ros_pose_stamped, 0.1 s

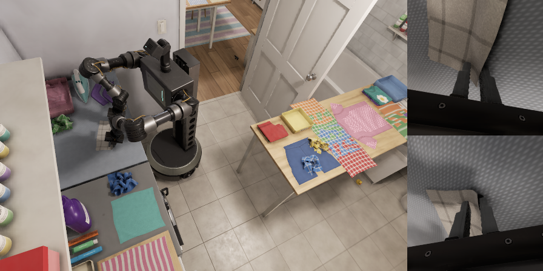R 428 -127 861, 31 -20 -93, -79 49 -37, 16. L 533 43 861, 32 -20 -93, -79 49 -38, 16. Base. Camera 675 984 2238, -42 -38 -83, -77 64 9
right_pose: {position: {x: 0.4282, y: -0.1266, z: 0.8610}, orientation: {x: -0.477, y: 0.859, z: -0.165, w: 0.091}}
right_gripper: {position: 0.0162}
left_pose: {position: {x: 0.5332, y: 0.0428, z: 0.8610}, orientation: {x: -0.477, y: 0.858, z: -0.167, w: 0.093}}
left_gripper: {position: 0.0162}
base: {forward: 0.0000, left: 0.0000, turn_left: 0.000}

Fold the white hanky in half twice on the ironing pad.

right_pose: {position: {x: 0.4264, y: -0.1255, z: 0.8609}, orientation: {x: -0.477, y: 0.859, z: -0.165, w: 0.091}}
left_pose: {position: {x: 0.5314, y: 0.0438, z: 0.8618}, orientation: {x: -0.477, y: 0.858, z: -0.167, w: 0.093}}
